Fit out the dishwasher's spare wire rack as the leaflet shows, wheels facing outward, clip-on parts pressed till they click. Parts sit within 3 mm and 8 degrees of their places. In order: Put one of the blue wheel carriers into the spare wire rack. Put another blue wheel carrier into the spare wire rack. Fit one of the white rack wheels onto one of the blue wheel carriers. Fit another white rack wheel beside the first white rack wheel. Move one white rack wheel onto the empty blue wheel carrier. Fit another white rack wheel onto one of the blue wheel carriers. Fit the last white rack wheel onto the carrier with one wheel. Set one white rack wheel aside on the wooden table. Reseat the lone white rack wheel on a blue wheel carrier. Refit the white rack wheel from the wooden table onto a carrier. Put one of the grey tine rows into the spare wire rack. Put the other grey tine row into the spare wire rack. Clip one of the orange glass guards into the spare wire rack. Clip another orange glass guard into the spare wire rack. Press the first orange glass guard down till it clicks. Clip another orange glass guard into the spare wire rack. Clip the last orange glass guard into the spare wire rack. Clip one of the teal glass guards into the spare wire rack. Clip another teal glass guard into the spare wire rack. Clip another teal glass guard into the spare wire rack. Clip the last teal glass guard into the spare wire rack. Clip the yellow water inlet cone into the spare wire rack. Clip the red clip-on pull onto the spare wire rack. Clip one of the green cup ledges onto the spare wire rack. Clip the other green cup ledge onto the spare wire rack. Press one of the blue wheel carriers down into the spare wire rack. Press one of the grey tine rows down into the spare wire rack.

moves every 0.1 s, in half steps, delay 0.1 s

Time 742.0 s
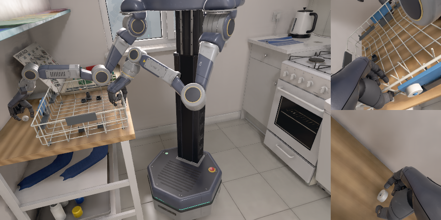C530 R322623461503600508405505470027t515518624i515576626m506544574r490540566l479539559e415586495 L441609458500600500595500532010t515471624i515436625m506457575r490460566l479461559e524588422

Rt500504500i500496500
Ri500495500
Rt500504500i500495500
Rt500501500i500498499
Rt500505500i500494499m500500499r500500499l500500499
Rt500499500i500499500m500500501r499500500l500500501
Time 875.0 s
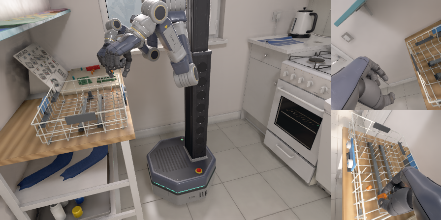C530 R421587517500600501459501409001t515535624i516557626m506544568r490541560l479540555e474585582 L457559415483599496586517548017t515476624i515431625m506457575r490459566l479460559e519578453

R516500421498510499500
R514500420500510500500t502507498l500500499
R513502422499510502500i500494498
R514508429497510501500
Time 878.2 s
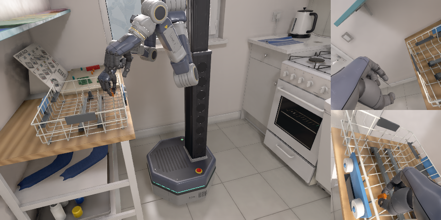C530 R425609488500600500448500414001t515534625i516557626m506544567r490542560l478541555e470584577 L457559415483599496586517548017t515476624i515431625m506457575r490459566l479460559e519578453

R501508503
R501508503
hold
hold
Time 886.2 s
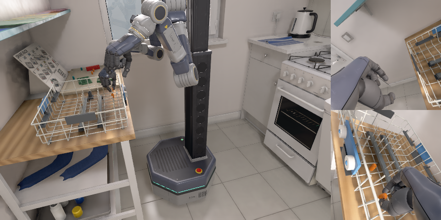C530 R420612507500600500448500414003t515534625i516560625m506543574r490540566l479539559e481585585 L457559415483599496586517548017t515476624i515431625m506457575r490459566l479460559e519578453

Rt500502499i500498499
Rt501507498i501495498m500500498r500500499l500501499
Rt501510498i501494498m500500497r500500497l501500497
R502494501t501509498i501494498m500500497l501500497
R502490501m500500497r500500497l501500497
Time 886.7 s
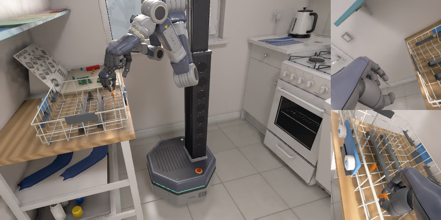C530 R420612507500600500448500414001t515535624i516558625m507543573r490540565l479539558e481585585 L457559415483599496586517548017t515476624i515431625m506457575r490459566l479460559e519578453

R502490501t501507498i501493498m500500497r500500497l500500498
R502488501m500500497l500500498
Rm500500497r500500497l500501498
hold
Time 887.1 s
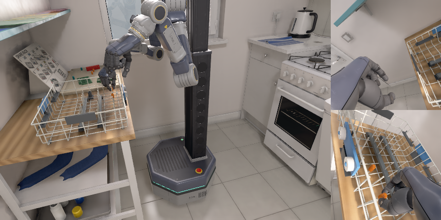C530 R420610507500600500448500415001t515535625i516558626m507544569r490540561l479539555e480585585 L457559415483599496586517548017t515476624i515431625m506457575r490459566l479460559e519578453

Rm500500497r500501498l500501498
hold
Rt501509497i501492497m500501498r500501499l500501499
R501496503t501512496i502488496m500501498r500501499l500501499
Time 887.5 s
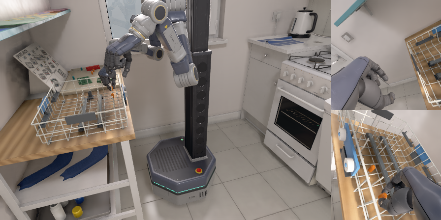C530 R420610507500600500448500414001t515535624i516558626m507544566r490541558l479540553e480585585 L457559415483599496586517548017t515476624i515431625m506457575r490459566l479460559e519578453

R500494504t501513496m500501498
R500500504i502487496r500501498l500501499
R499508502i502487495m500500499
R501510503
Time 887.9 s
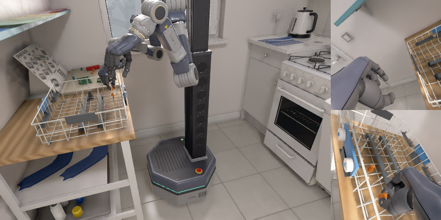C530 R420609507500600500448500414001t515536624i516558626m507545564r490542557l478542552e480585585 L457559415483599496586517548017t515476624i515431625m506457575r490459566l479460559e519578453

R501508503
R501510503m500500499r499501499
R501512503
R501514503
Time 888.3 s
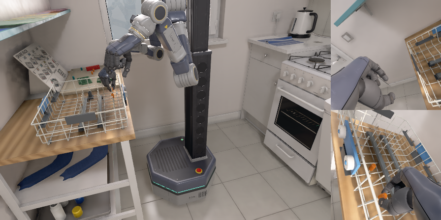C530 R420612507500600500448500414001t515535624i517557625m507545563r490542556l478542551e481585585 L457559415483599496586517548017t515476624i515431625m506457575r490459566l479460559e519578453

R501516503
R501516503
Rt502514495i501489496
hold
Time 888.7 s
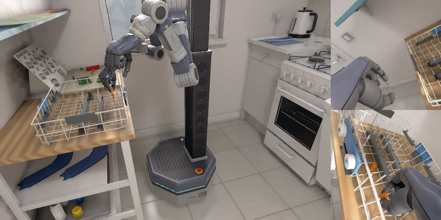C530 R420613507500600500448499414001t515535625i517556625m507545563r490543556l478542551e481585585 L457559416483598496586517548017t515476624i515431625m506457575r490459566l479460559e519578453

hold
R501506503t502513496i501492497
R501500503t502511497i501493498
R501496503i501493498
R501494503t502510497i501493498
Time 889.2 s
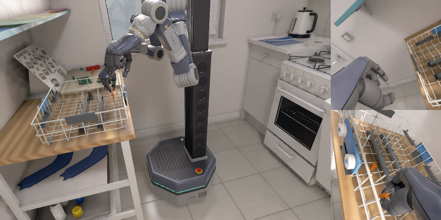C530 R420613507500600500448500414001t515535624i516557625m507545562r490543556l478542551e481585585 L457559415483599496586517548017t515476624i515431625m506457575r490459566l479460559e519578453

R502492501t502509498i501493498
R502490501
Ri501493498m500500501
Rr500500501
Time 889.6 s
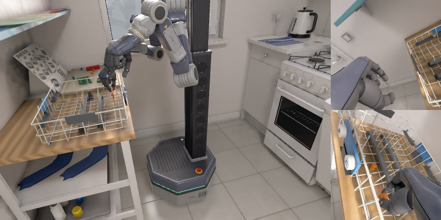C530 R420612507500600500448500414001t515535625i516557626m507545562r490543556l478542551e481585585 L457559415483599496586517548017t515476624i515431625m506457575r490459566l479460559e519578453

hold
Ri501493498
Rt502507498i501495498
R499498502t500502499i500498499
Rt500499500i500501500
R501492503t500498500i500503500
R503486504t500497500i499504500
R503490504t500496500i499505500
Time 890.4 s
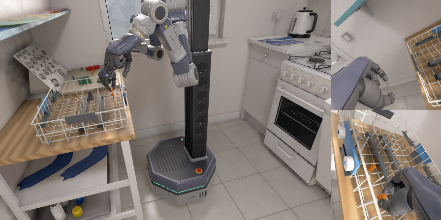C530 R420610507500600500448500414005t515532625i516559625m507545563r490543557l478542551e480585585 L457559415483599496586517548017t515476624i515431625m506457575r490459566l479460559e519578453

R501496503t500495500i499507500m500500503r500500503l501498502
Rm500499506r500500504l500499503
Ri500503500m500499504r500499503l501498505
R504496502m500498505r500499502l500499503
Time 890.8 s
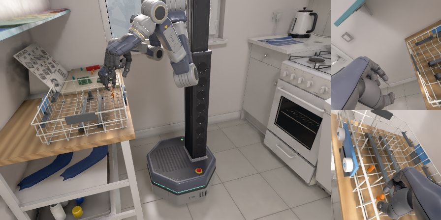C530 R420610507500600500448500414013t515527625i515566625m507544568r490542560l478541554e480585585 L457559415483599496586517548017t515476624i515431625m506457575r490459566l479460559e519578453

R504480502m499499504r500497504
R501458503500502500500m499499504r500498504l500500502
R497434512500506500500
R491420524500512500500m500501502r500500502
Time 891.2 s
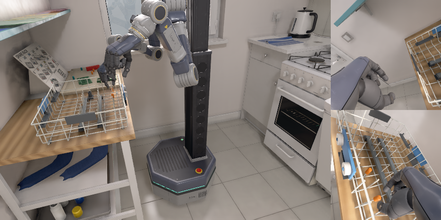C530 R420603508500600500447500415013t515527625i515567625m506542572r490540564l478540557e478585584 L457559415483599496586517548017t515476624i515431625m506457575r490459566l479460559e519578453

R482430542500518500500l500500502
R470450557500522500500i500501500r500501501
R459474571500524500500
R452490581500524500500t500499500m500500501
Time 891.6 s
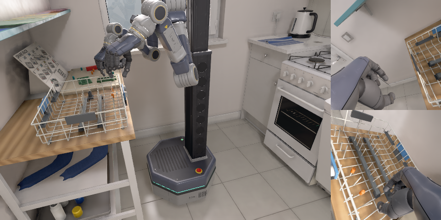C530 R415590517500600500436500424013t515527625i515567625m506543574r490540566l478540559e474585581 L457559415483599496586517548017t515476624i515431625m506457575r490459566l479460559e519578453

R450496585500524500500
R452496586500524500500l501499500
R452500586502524501500
R451502583502524501500
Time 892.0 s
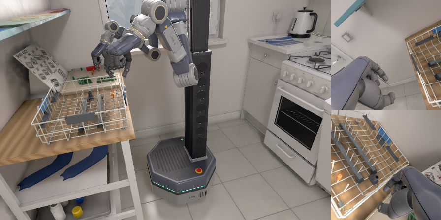C530 R404589535500600499423500437014t515526625i515568625m506543574r490540566l479539559e476585583 L457559415483599496586517548017t515476624i515431625m506457575r490459566l479460559e519578453

R451504583500522500500
R451504583500518500500
R453506584500518500500
R455508585502518501500
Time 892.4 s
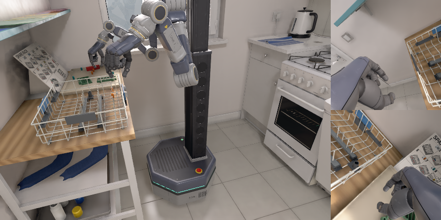C530 R393590553500600500414500449014t515526625i515568625m506543574r490540566l479539559e474585583 L457559415483599496586517548017t515476624i515431625m506457575r490459566l479460559e519578453

R455508585502518501500
R454506582500518500500
R453508584500518500500
R452510586502518501500
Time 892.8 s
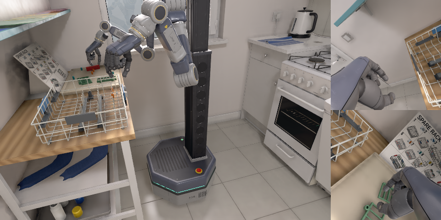C530 R382592571500600500408500462014t515526625i515568625m506543574r490540566l479539559e469584583 L457559416483598496586517548017t515476624i515431625m506457575r490459566l479460559e519578453

R452510586502518501500
R455510585499518502500
R457510586499518502500
R457510584502516501500
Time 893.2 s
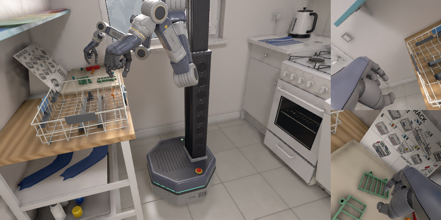C530 R372595590500600499403500474014t515526625i515568625m506543574r490540566l479539559e461582584 L457559416483599496586517548017t515476624i515431625m506457575r490459566l479460559e519578453

R456518581502516501500
R456530578502516501500
R455536576502514501500
R456536572499514502500
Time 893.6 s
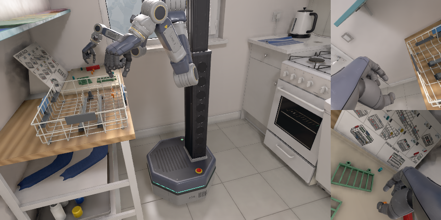C530 R362600608501600500401501486014t515526625i515568625m506543574r490540566l479539559e453579587 L457559416483598496586517548017t515476624i515431625m506457575r490459566l479460559e519578453

R466544561499512502500
R477552549502508501500
R490552526502504501500
R499544506
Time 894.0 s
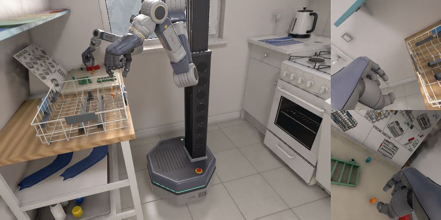C530 R355610620501600500400501493014t515526625i515568625m506543574r490540566l479539559e447576591 L457559416483599496586517548017t515476624i515431625m506457575r490459566l479460559e519578453

R504528497
hold
hold
hold
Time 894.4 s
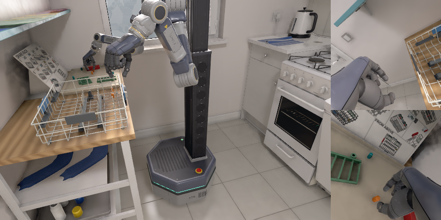C530 R355615620500600500400500494014t515526625i515568625m506543574r490540566l479539559e448577591 L457559416483599496586517548017t515476624i515431625m506457575r490459566l479460559e519578453

hold
hold
R501498498
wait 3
R504506502
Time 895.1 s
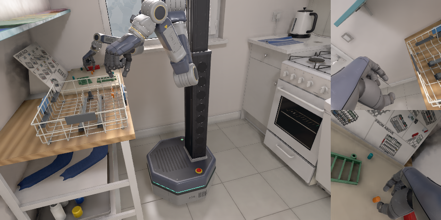C530 R355615619500600500400500494014t515526625i515568625m506543574r490540566l479539559e448577591 L457559416483599496586517548017t515476624i515431625m506457575r490459566l479460559e519578453

R505514503
R505522503
R504524502
R504518502
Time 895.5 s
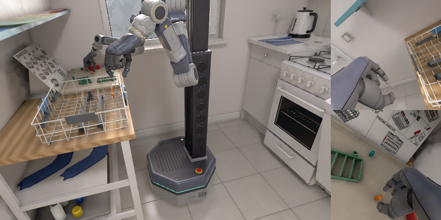C530 R355619620500600500400500494014t515526625i515568625m506543574r490540566l479539559e449577591 L457559416483599496586517548017t515476624i515431625m506457575r490459566l479460559e519578453

R502512501
R502506501
hold
hold
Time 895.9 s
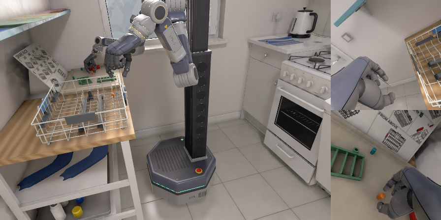C530 R355621620500600500400500494014t515526625i515568625m506543574r490540566l479539559e449577591 L457559416483599496586517548017t515476624i515431625m506457575r490459566l479460559e519578453

R502500496t500503500i499496500
R503500495t500506499i500496499m500500499r500500499
Ri500497500m500501500r500500501
Rt500505500i500495500
Ri500497500r500500501
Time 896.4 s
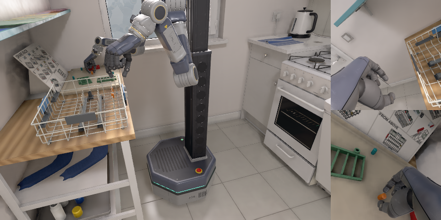C530 R355622619500600500400500494008t515531624i515564625m506543574r490540566l479539559e450578590 L457559416483599496586517548017t515476624i515431625m506457575r490459566l479460559e519578453

Rt500503500i500495500
Rt500505500i501495500
Rt500505500m500499500
Rt500501499i500498499
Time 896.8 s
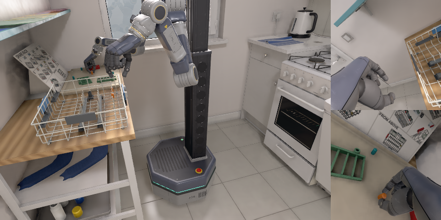C530 R355622619500600500400500494003t515534625i516560626m506544574r490540566l479539559e450578590 L457559416483599496586517548017t515476624i515431625m506457575r490459566l479460559e519578453

Rt501505498i501494498m500500498r500500498l500501499
Rm500500497r500500497l500500498
Rt501507498m500500497r500500497l500500497
Rm500500497r500500497l500500497
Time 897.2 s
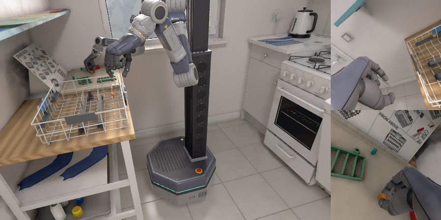C530 R355621619500600500400500494001t515535624i516558625m506544573r490540565l479539558e450578590 L457559416483599496586517548017t515476624i515431625m506457575r490459566l479460559e519578453

Rm500500497r500500497
R502494501m500500497r500500497l500501498
R502488501
R502478501t501505499m500500497r500501498l500501499
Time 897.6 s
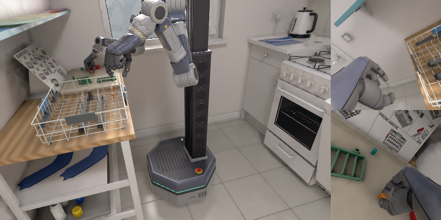C530 R355621619500600500400500494001t515535624i516559625m506544569r490540561l479539555e450578590 L457559416483599496586517548017t515476624i515431625m506457575r490459566l479460559e519578453

R502468501
R502460501
R503458499
R503472499
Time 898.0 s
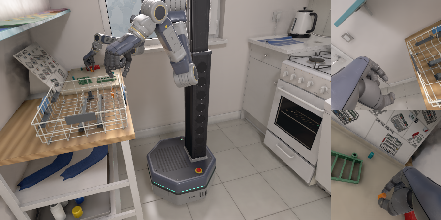C530 R355615619500600500400500494001t515535624i516559625m507544566r490541559l478540554e449577591 L457559416483599496586517548017t515476624i515431625m506457575r490459566l479460559e519578453

hold
hold
hold
hold
R508482493
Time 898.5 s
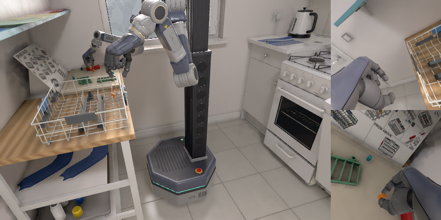C530 R355612619500600500400500494001t515535624i516559625m507544566r490541559l478540554e448577591 L457559416483599496586517548017t515476624i515431625m506457575r490459566l479460559e519578453

R514462480
R521442466
R529434454500498500500
R537448438500490500500
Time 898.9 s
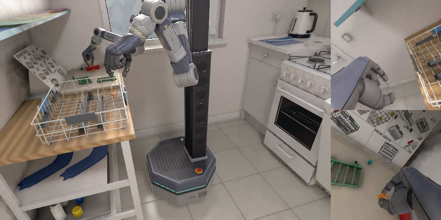C530 R358604615500600500400500494001t515535624i516559625m507544566r490541559l478540554e450578589 L457559416483599496586517548017t515476624i515431625m506457575r490459566l479460559e519578453

R542470422500484500500
R543480416500482500500
R543482414498482499500
R543482414498482499500
